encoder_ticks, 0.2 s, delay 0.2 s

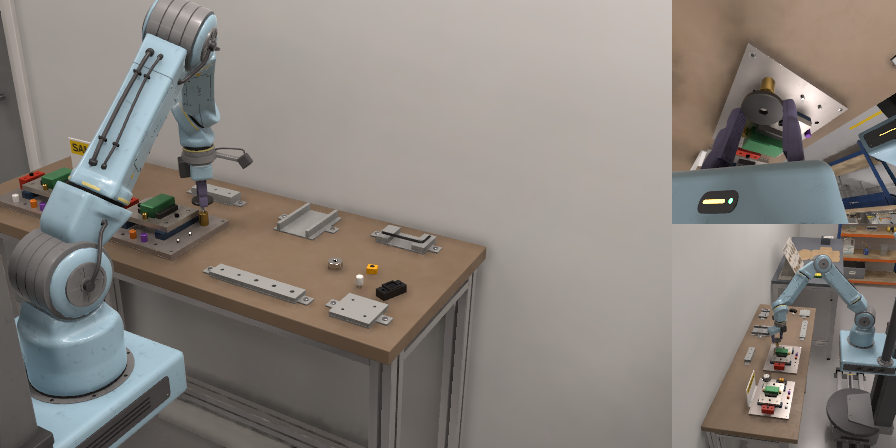R joints 9 39 35 105 -44 53 -107, 541 133 81, 0 0 -100, -71 -71 0, 45. Torso joints 530. Base. Camera -611 -850 743, 78 45 -43, 50 -87 0
2147,2490,2442,3247,1543,2649,832,45,530,0,0,2048

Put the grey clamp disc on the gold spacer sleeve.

2145,2495,2439,3250,1541,2640,838,36,530,0,0,2048
